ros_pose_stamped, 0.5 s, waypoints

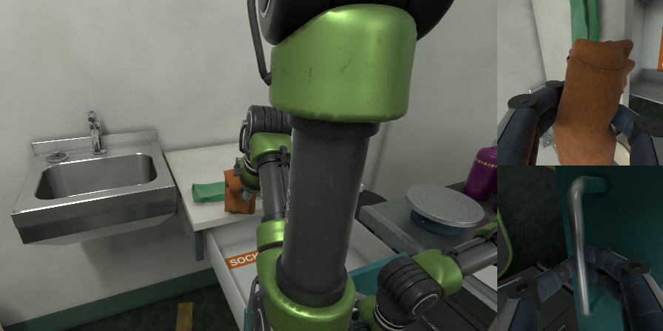R 202 -19 720, 71 1 -70, 70 1 71, 0, tips 0 -5 144, 12 5 145, -12 6 145. L 478 132 957, 80 -9 -60, -58 18 -80, 12, tips 0 19 146, 12 -9 148, -12 -11 148. Base. Camera -132 389 1337, 81 -37 -46, -39 -92 4
right_pose: {position: {x: 0.2021, y: -0.0187, z: 0.7198}, orientation: {x: 0.650, y: 0.655, z: 0.274, w: 0.273}}
right_gripper: {position: 0.0000}
right_thumb: {thumb_x: 0.0000, thumb_y: -0.0053, thumb_z: 0.1436}
right_index: {index_x: 0.0115, index_y: 0.0053, index_z: 0.1453}
right_middle: {middle_x: -0.0115, middle_y: 0.0063, middle_z: 0.1447}
left_pose: {position: {x: 0.4775, y: 0.1322, z: 0.9567}, orientation: {x: -0.557, y: 0.699, z: -0.317, w: 0.317}}
left_gripper: {position: 0.0118}
left_thumb: {thumb_x: 0.0000, thumb_y: 0.0189, thumb_z: 0.1456}
left_index: {index_x: 0.0115, index_y: -0.0094, index_z: 0.1475}
left_middle: {middle_x: -0.0115, middle_y: -0.0106, middle_z: 0.1476}
base: {forward: 0.0000, left: 0.0000, turn_left: 0.000}

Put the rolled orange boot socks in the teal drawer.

right_pose: {position: {x: 0.1837, y: -0.0205, z: 0.7235}, orientation: {x: 0.651, y: 0.655, z: 0.273, w: 0.271}}
right_gripper: {position: 0.0030}
right_thumb: {thumb_x: 0.0000, thumb_y: -0.0103, thumb_z: 0.1434}
right_index: {index_x: 0.0115, index_y: 0.0105, index_z: 0.1457}
right_middle: {middle_x: -0.0115, middle_y: 0.0115, middle_z: 0.1451}
left_pose: {position: {x: 0.4673, y: 0.1298, z: 0.9559}, orientation: {x: -0.668, y: 0.603, z: -0.338, w: 0.274}}
left_gripper: {position: 0.0005}
left_thumb: {thumb_x: 0.0000, thumb_y: 0.0054, thumb_z: 0.1407}
left_index: {index_x: 0.0115, index_y: 0.0018, index_z: 0.1425}
left_middle: {middle_x: -0.0115, middle_y: 0.0007, middle_z: 0.1431}
